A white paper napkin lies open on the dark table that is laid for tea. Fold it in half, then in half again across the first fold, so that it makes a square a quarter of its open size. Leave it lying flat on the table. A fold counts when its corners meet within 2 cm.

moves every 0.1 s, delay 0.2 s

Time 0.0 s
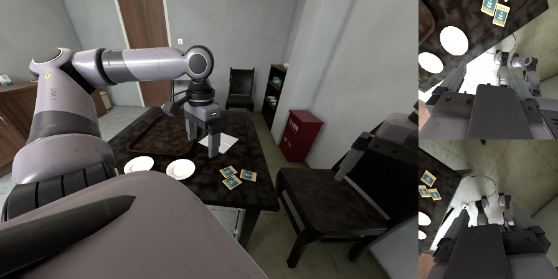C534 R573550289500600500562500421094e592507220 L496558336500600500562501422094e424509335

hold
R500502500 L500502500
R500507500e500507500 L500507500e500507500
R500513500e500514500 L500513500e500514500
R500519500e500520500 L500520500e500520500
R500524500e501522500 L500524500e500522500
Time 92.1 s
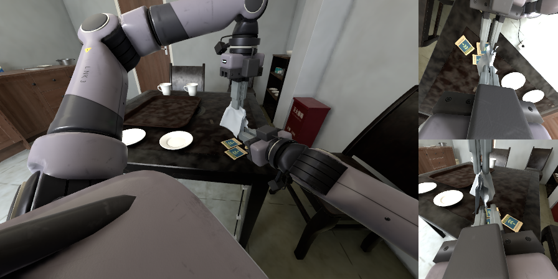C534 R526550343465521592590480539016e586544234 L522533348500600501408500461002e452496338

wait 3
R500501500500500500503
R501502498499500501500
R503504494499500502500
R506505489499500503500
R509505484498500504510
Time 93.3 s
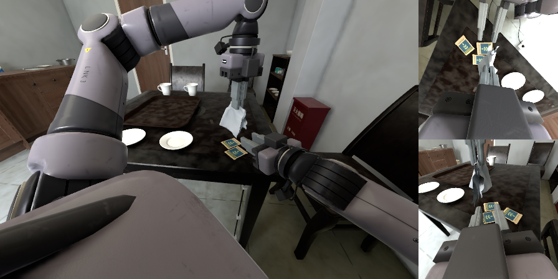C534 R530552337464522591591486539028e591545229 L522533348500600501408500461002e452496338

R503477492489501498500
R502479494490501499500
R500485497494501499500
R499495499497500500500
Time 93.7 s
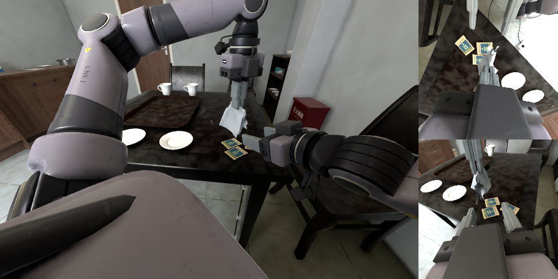C534 R532544332466536587592492539060e594528226 L522533348500600501408500461002e452496338

hold
R500500500500500500500
hold
R500500500
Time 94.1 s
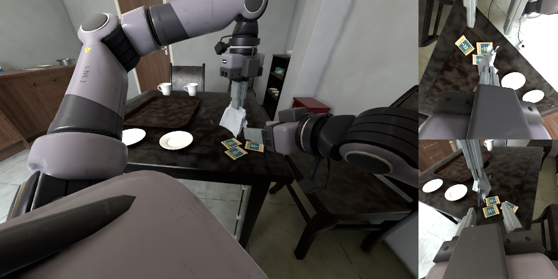C534 R532541331466541585592494539060e593522226 L522533348500600501408500461002e452496338

hold
R502500498499501500509 L499500505501499499500
R510499488495505502500 L497502522506495494500
R518498478490510503517 L494505539510491488500
R522497473488512504500 L493506547512490486500
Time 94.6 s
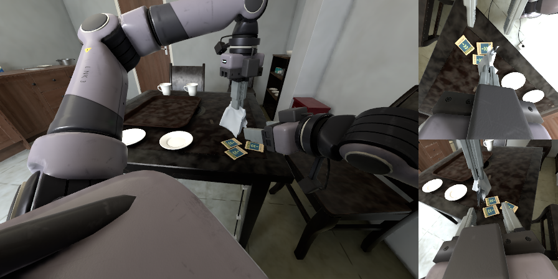C534 R532541330467541585592494539060e593522226 L521533349500600501408501461002e451496338

R522498473488512504509 L493506549514489485500
R523498473488512504500 L494506549514489486500
R523498472487513504508 L493506550514489485500
R522498473487512504500 L494506548513489486500
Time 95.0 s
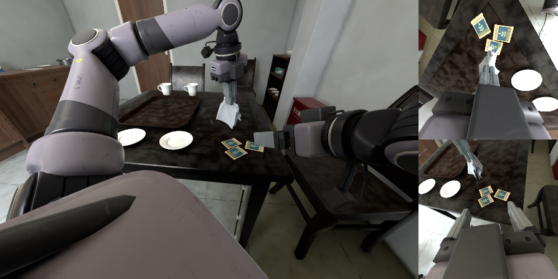C534 R540540320477552582597504525086e597517218 L519536367517597518417524450002e442502339

R520499475489511503500 L496507547514488486500
R512499484493507502500 L501508547514488485500
L504510545515488484500
L506511545515488484500
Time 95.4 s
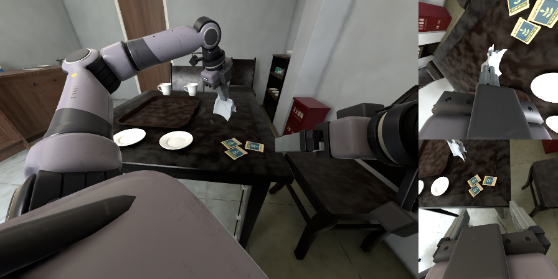C534 R549539309488565575599512506094e600512211 L516538387531586540433550445002e434510340

L507511544515488484500
L507510544515488484500e503513505
L506511541515489485500e504512505
L504515532515490486500e503514505
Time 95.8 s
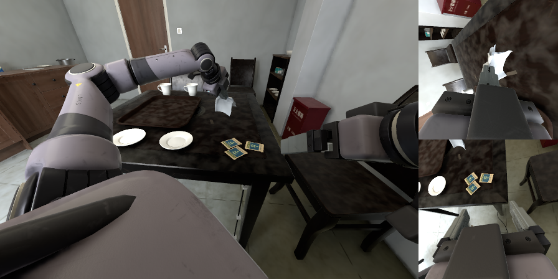C534 R550539308489567574599512503094e600511210 L518543406540567562456574449002e431517342

R501500500 L500518520514492487500
L496520503513496489500
L493519489510499493500
L492517482
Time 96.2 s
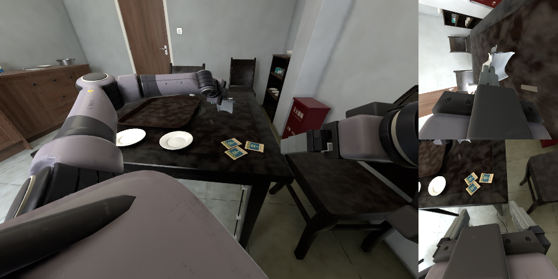C534 R550539308489567574599512504094e600511210 L520549419541544580478590461002e432522343

L491516481
L491516481499500501500
L491516481497500502500
L491515482494500503500
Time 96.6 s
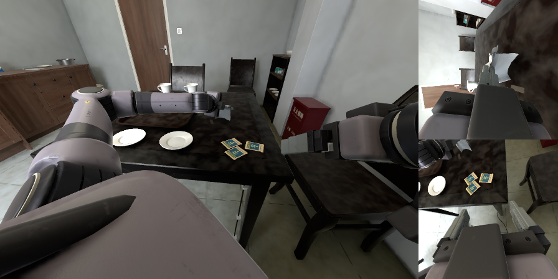C534 R550539308489567574599512504094e600511210 L516556413543535583484594469002e426530341

L492514483491500504500
L492514484489500506500
L493514484489500506500
L493513486489500506500
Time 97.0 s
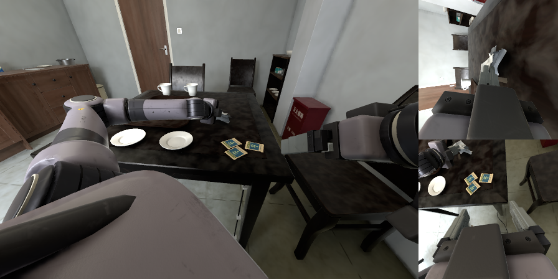C534 R550539308489567574599512504094e600511210 L513563406541543580481590462002e421534339

L493513487489500506500
L494513488489500506500
L495511489489500505512
L497506494
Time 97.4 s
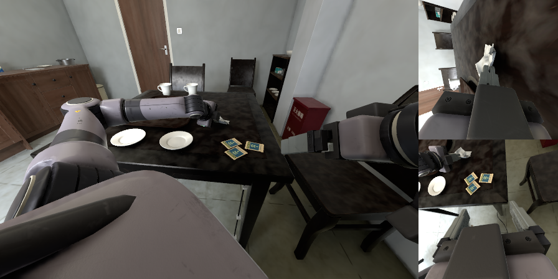C534 R550539308489567574599512504094e600511210 L509568400537558572473581448002e420535338

L499502498
hold
hold
hold
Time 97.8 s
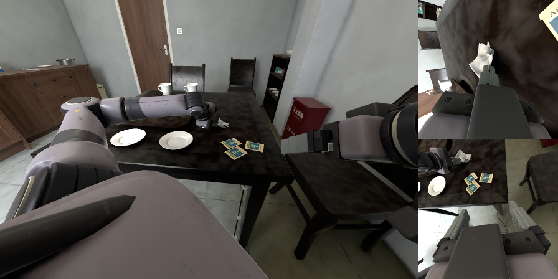C534 R550539308489567574599512504094e600511210 L508571397534567566470575441002e420535339

L500499499
L498495496
L496491492499500501504
L495488493496500502500
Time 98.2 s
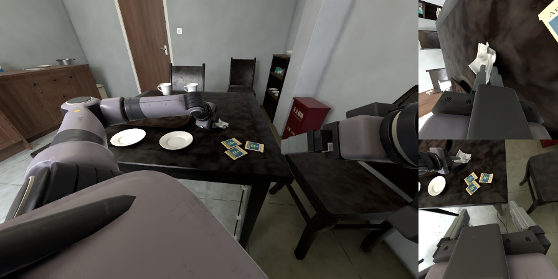C534 R550539308489567574599512504094e600511210 L508571396534567566470575440014e420535339

L497487496491500504511
L500488500485500508500
L502489503480501511511
R500500500 L503489505476501512500
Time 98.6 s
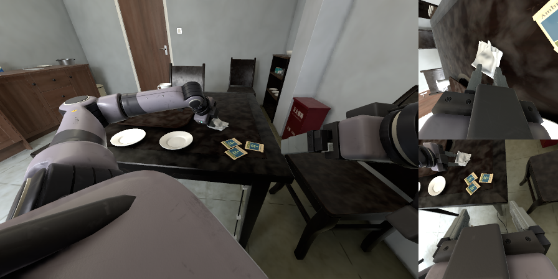C534 R550539308489567574599512504094e600511210 L506566394531573560467568434029e420534338

L503491506476500512515e540465511
L506493508476500512500e547470510
L508495509477500512515e555477510
L508496510480500510500e556483507
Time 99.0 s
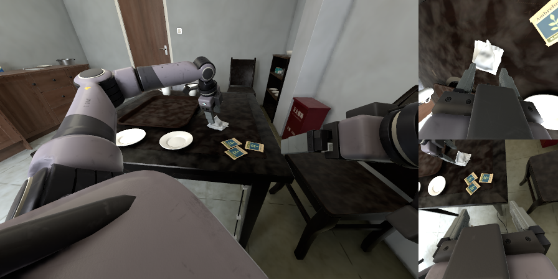C534 R550539308489567574599512504094e600511210 L508562397516593532458536417055e433519343

L506498510482500509500
L505499508486500507500
L504499504
L500499502499499501500
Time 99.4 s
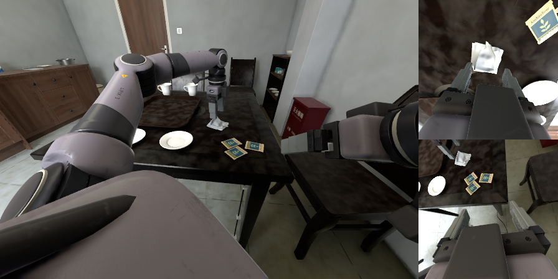C534 R550539308489567574599512504094e600511210 L511561400502600503454504411070e456512346

L499499501
R500500500
L500501501500500500500
hold
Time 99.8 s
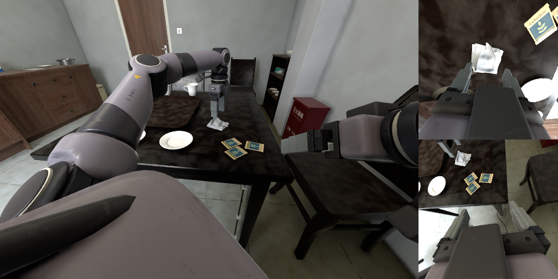C534 R550539308489567574599512504094e600511210 L512561401500600500455500411070e464512346

L500500500
L500499500500494500500
L500499500500478500500
L501499500500465500500
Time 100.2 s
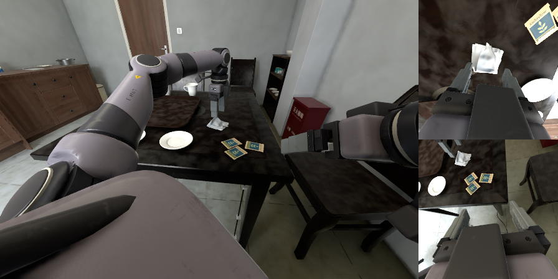C534 R550539308489567574599512504094e600511210 L511561401500600500455500411070e464512346

L502499499500459500500
L502498499500459500500
L502499499500458500500
L502499500500459500500
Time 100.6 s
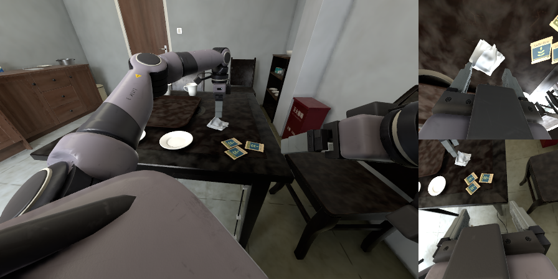C534 R550539308489567574599512504094e600511210 L512560401500600500503500400070e464512346

L502499500499459500500
L501499500499458500500
L501500500500458500500
L501500500502460500500
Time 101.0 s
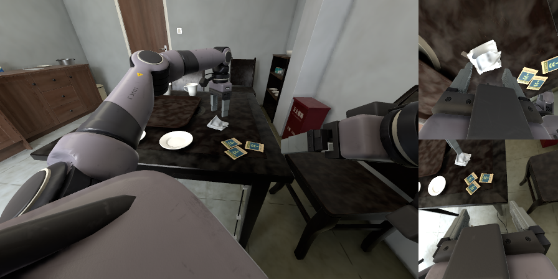C534 R550539308489567574599512504094e600511210 L513560401500600500559500419070e465510346

L502500500507461501500
L502500500512462502500
L502501500516462502500
L502501501517462503500
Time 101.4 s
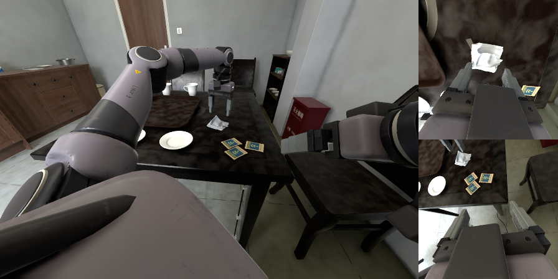C534 R550539308489567574599512504094e600511210 L513560401498600507593505464070e465508345

L503502501518463503500
L503502501518463503500
L502502501518463503500
L502502501518463504500e527500497
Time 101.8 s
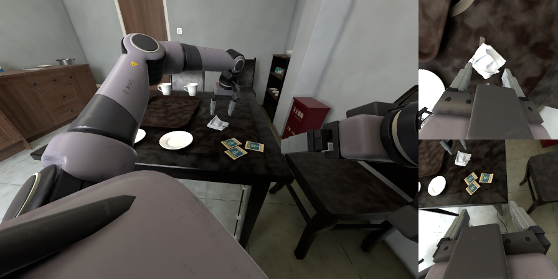C534 R550539308489567574599512504094e600511210 L514560401484595528598510519070e464503343

L502502501518463504500
L502501501515469503500e526511500
L501501501509482501500
hold
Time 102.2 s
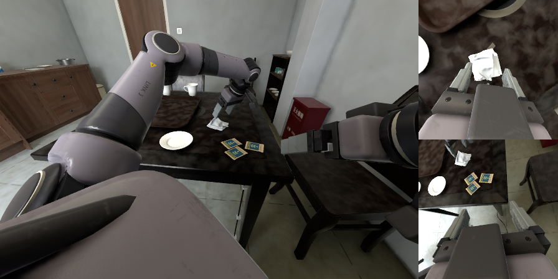C534 R550539308489567574599512504094e600511210 L515561401462585537574503567070e475502341

hold
hold
hold
L499499498493513498492
L498499496486525496483
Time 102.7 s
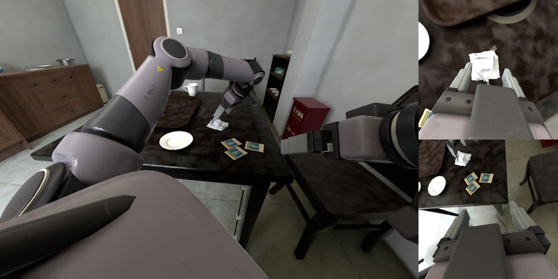C534 R550539308489567574599512504094e600511210 L515562402458583538567500575070e479505341

L496499495482531495500
L497499495482532495475
L497499495483531495500
L498499495483531494491
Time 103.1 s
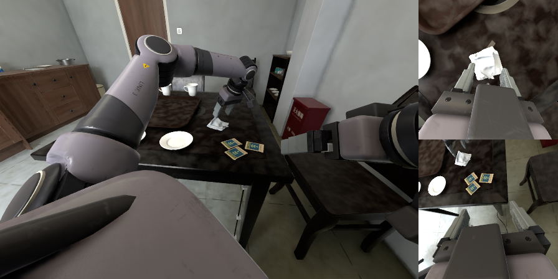C534 R550539308489567574599512504094e600511210 L515561400472590533585507552053e469504343

L498500496483531495500
L497500497483532495493
L497501497484532496500
L497501497487533497494
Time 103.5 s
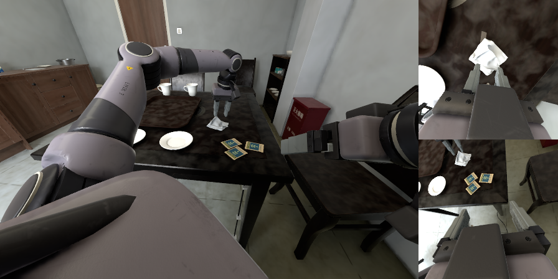C534 R550539308489567574599512504094e600511210 L514561398491598518599508508036e461507344

L497502497494534500500
L497503498500535502494
L497503498503536503500
L497504499504536503494
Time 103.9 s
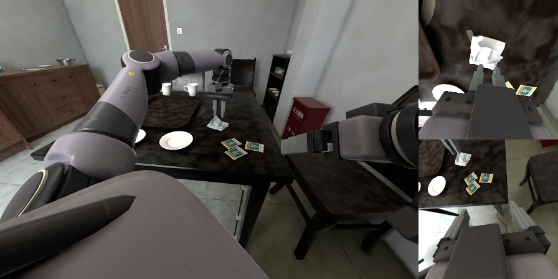C534 R550539308489567574599512504094e600511210 L512561397499600502592502461023e460510346

L497504499504535503500
L498505500504535503497
L498505500504536503500
L498505500503535503500
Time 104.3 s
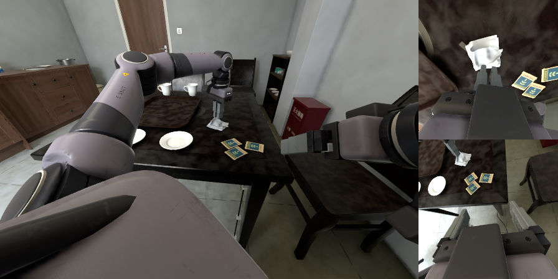C534 R550539308489567574599512504094e600511210 L511563396497600508561508421011e457511346

L498509499502526502500
L499513499502516502500
L499510500501507501500
L500503500500502500504
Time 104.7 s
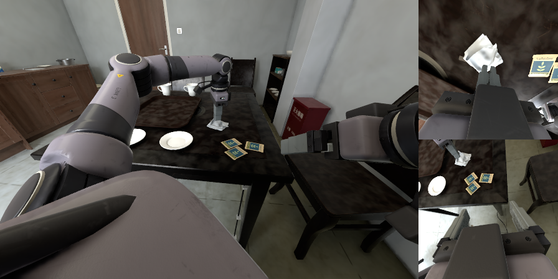C534 R550539308489567574599512504094e600511210 L510565396498599513518513403006e453512346

L500500500500500500504
L500500500500500500504
L500500500500500500504
L500500500500500500497
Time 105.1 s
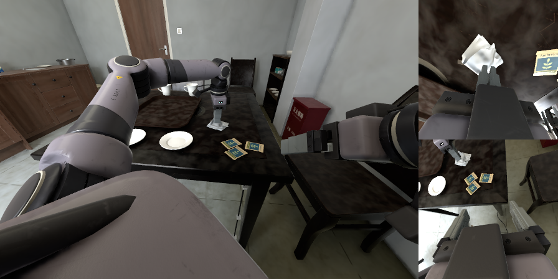C534 R550539308489567574599512504094e600511210 L510568396498599514512514402006e452513346

hold
hold
hold
hold
hold
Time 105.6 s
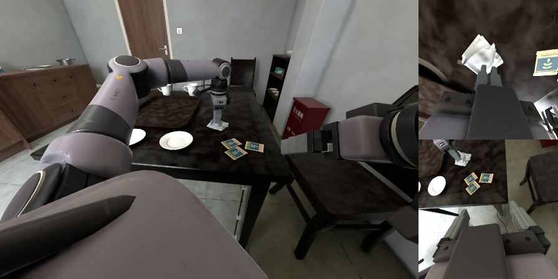C534 R550539308489567574599512504094e600511210 L510568396498599514512514402005e452513346

hold
L500501500
L500504500
L500506500
L500506500
L500506500500499499500
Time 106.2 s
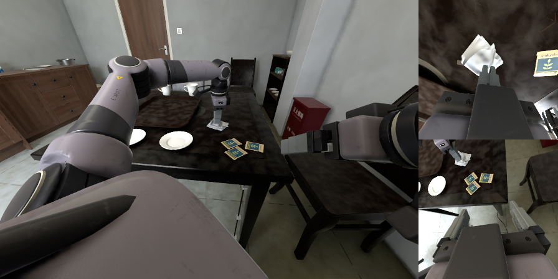C534 R550539308489567574599512504094e600511210 L510569396498599514512514402005e452513346

L499506500
L499506500
L500506500
L501506500
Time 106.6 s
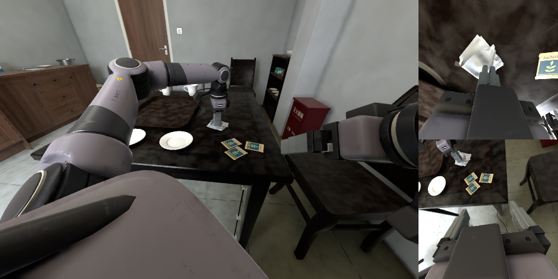C534 R550539308489567574599512504094e600511210 L510571396499599514512514402005e452514346

L500506500
L500506500
L500506500
L500506500500500500497
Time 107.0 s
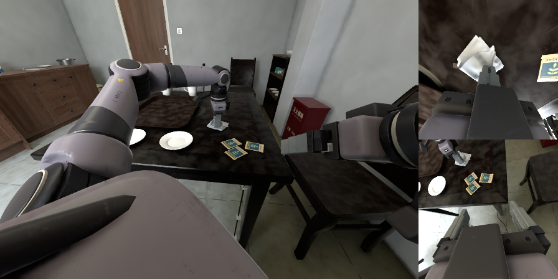C534 R550539308489567574599512504094e600511210 L510574396499599514513514402005e452515347

L500506500
L500500500
L500500500500500500507
L500500500
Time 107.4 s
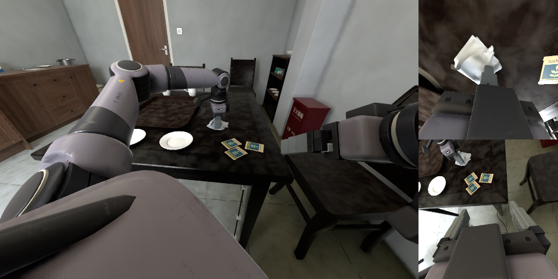C534 R550539308489567574599512504094e600511210 L510576396499599514513514402000e452515347

hold
hold
hold
L500500501499500500511
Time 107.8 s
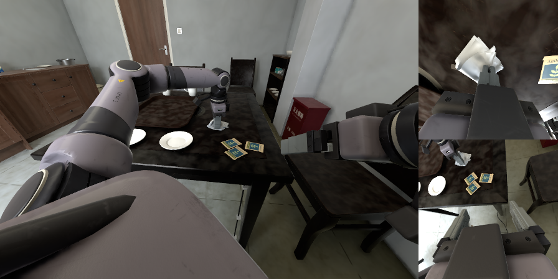C534 R550539308489567574599512504094e600511210 L510575396499599514513514402004e451515347

L500500502497500500500
L500501504496500500517
L499501506495500500500e511497500
L499501507495500500516e512497500
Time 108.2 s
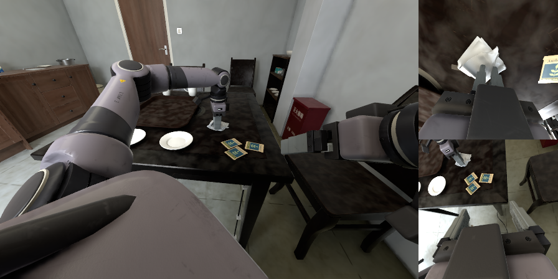C534 R550539308489567574599512504094e600511210 L510575397499599512513512401028e452515347

L499501507496500499500e510498500
L499501507497500499515e508500500
L499500507498500500500e509500500
L499501507499500500515
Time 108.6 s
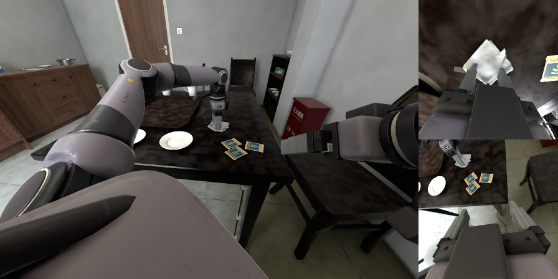C534 R550539308489567574599512504094e600511210 L510575399500600505513505401061e457514347

L499500507499500500500
L499500507
L500502504498500500500
L500502502497500499500
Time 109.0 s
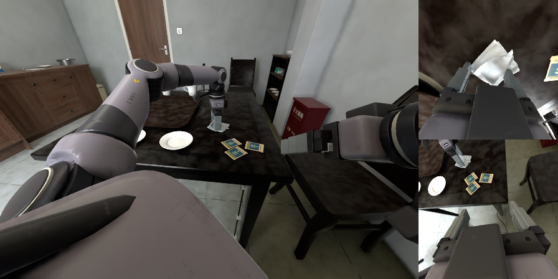C534 R550539308489567574599512504094e600511210 L509575402500600503513503401078e460515347

hold
hold
hold
L500491500500500501504
